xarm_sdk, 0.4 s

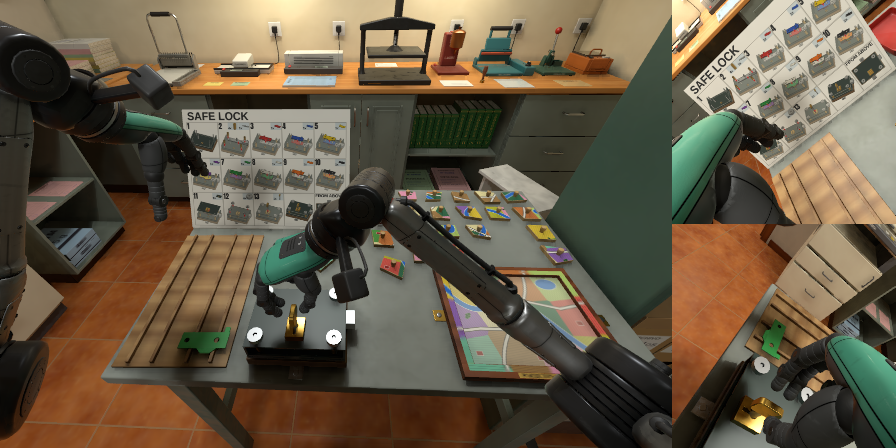R 376 108 931, 0 0 -100, -7 100 0, 23, tips 15 28 124, 24 67 125, 6 67 125, -10 40 66, -22 39 59. L 475 285 1067, 0 0 -100, -100 0 0, 96, tips 15 12 123, 21 -106 124, 4 -106 125, -13 -107 122, -28 -104 102. Base. Head 6 34. Camera 143 10 1305, 75 9 -66, 11 -99 -1
right.set_servo_cartesian([375.7, 108.3, 930.8, 179.8, 0.0, -176.2])
right.set_gripper_position(208)
right.move_thumb(15.3, 28.4, 124.0)
right.move_index(23.6, 67.2, 125.2)
right.move_middle(6.0, 66.6, 125.1)
right.move_ring(-10.1, 39.9, 65.8)
right.move_little(-21.6, 39.4, 59.2)
left.set_servo_cartesian([474.5, 285.3, 1067.1, 180.0, 0.0, -90.0])
left.set_gripper_position(850)
left.move_thumb(15.1, 12.0, 123.1)
left.move_index(21.1, -105.7, 124.2)
left.move_middle(4.0, -106.2, 125.3)
left.move_ring(-12.5, -106.9, 121.5)
left.move_little(-28.1, -104.4, 102.2)
base.move(0.0, 0.0, 0.0)
head.move(6.3, 33.9)

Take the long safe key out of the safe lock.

right.set_servo_cartesian([373.5, 107.0, 912.5, 180.3, 0.0, -176.2])
right.set_gripper_position(124)
right.move_thumb(15.8, 33.1, 122.4)
right.move_index(23.4, 64.8, 125.1)
right.move_middle(6.0, 63.6, 123.6)
right.move_ring(-10.0, 40.9, 65.3)
right.move_little(-21.4, 39.3, 58.9)
left.set_servo_cartesian([474.3, 285.4, 1067.1, 180.0, 0.0, -90.0])
base.move(0.1, 0.0, 0.0)
